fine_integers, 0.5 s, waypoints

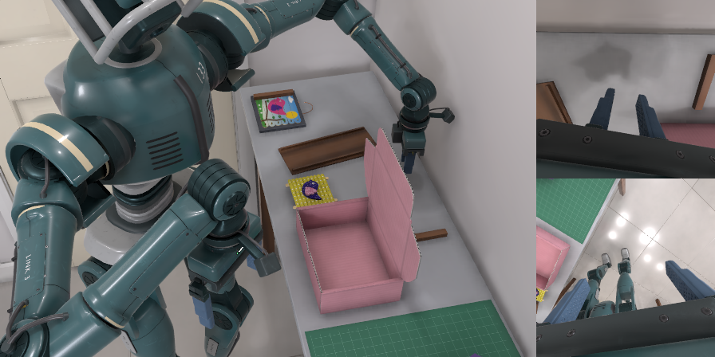R 362 -207 386, 0 0 -100, 0 -100 0, 110. L 372 490 93, 0 0 -100, 51 -86 0, 32. Base. Camera 723 -627 1141, -41 59 -69, 84 54 -3
36153,-20659,38642,31414,-3,9,11000,37242,49017,9308,-30311,-8221,24,3205,0,0,0

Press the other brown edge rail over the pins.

36167,-20693,38617,31417,-3,2,11000,48512,37106,4660,-29124,-11780,44,3205,3,11,3
